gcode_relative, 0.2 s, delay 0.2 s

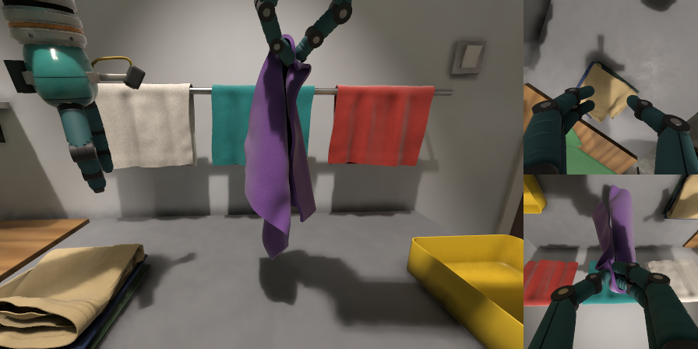R 492 -60 1162, 57 4 -82, -8 100 0, 1, tips 0 -8 144, 12 9 145, -12 10 145. L 500 204 1011, 17 0 -98, -84 -52 -15, 45, tips 0 31 145, 12 -31 146, -12 -30 147. Base. Head -3 15. Camera 201 -5 1083, 96 -5 -26, -5 -100 0

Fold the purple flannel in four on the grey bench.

T1 G91 G1 X0.0 Y0.0 Z0.0 A0.0 B0.0 C0.0 S0.0
T2 G91 G1 X0.0 Y0.0 Z0.0 A0.0 B0.0 C0.0 S44.9
